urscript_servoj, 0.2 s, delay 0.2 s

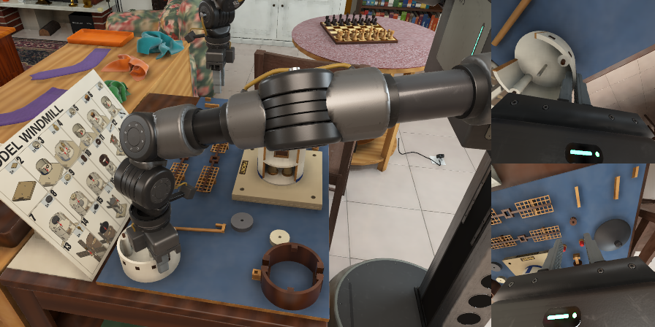R joints 102 5 -131 50 -65 34 -43, 676 -191 163, 0 0 -100, 3 -100 0, 40. L joints 88 20 -127 39 -63 27 -18, 667 374 55, 0 0 -100, -71 70 0, 6. Torso joints 758. Base. Camera 432 808 661, 13 -78 -61, -99 -17 1
servoj([1.7757, 0.0861, -2.2784, 0.8803, -1.1348, 0.5874, -0.7509]) # right
rq_move(162) # right
servoj([1.5394, 0.3499, -2.2104, 0.6851, -1.1002, 0.4644, -0.3184]) # left
rq_move(241) # left
set_torso([0.758])
set_base([0.000, 0.000, 0.0000])

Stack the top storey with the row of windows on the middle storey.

servoj([1.7777, 0.0893, -2.2749, 0.8877, -1.1354, 0.5824, -0.7480]) # right
servoj([1.6208, 0.3938, -2.1776, 0.8544, -1.1362, 0.4072, -0.3521]) # left
rq_move(255) # left
set_base([0.000, 0.000, -0.0003])
